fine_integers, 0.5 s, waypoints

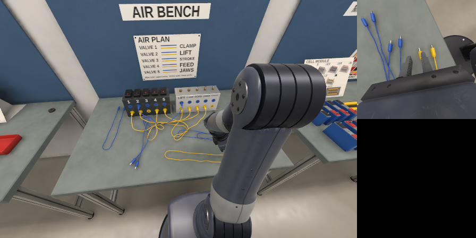R 344 -154 67, -8 -50 -86, -99 17 0, 26. Base. Camera 20 144 657, 69 -8 -72, -11 -99 0
34445,-15433,6679,17430,-20651,4727,2552,0,0,0

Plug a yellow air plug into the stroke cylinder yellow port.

33471,-16059,6360,17096,-20852,4696,2552,4,3,0
